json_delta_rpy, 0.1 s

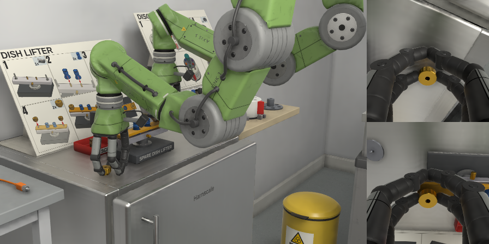R 490 -113 90, 0 0 -100, 3 100 0, 0, tips 18 -4 145, 18 6 145, -18 17 146, -18 -18 146. L 480 120 18, 0 -1 -100, -25 97 -1, 0, tips 18 4 145, 18 -6 146, -18 -17 146, -18 17 146. Base. Camera -214 927 422, 51 -82 -27, -85 -53 1

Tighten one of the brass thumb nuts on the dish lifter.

{"right": {"position": {"x": 0.3, "y": 1.2, "z": 0.0}, "rotation": {"roll": 0.2, "pitch": 0.0, "yaw": -6.2}}}
